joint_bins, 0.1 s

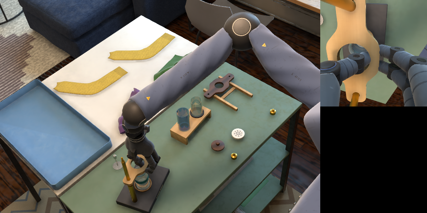R joints 113 -7 -117 88 -61 24 -25, 694 242 183, 0 -2 -100, -87 -50 1, 6, tips 0 -14 176, 15 14 178, -15 15 177. Torso joints 684. Camera -234 614 1576, 60 -31 -73, -56 -82 -11

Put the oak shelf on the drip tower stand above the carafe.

127 128 128 128 128 128 128 0 128 128 128 128 128 128 128 128 128 128
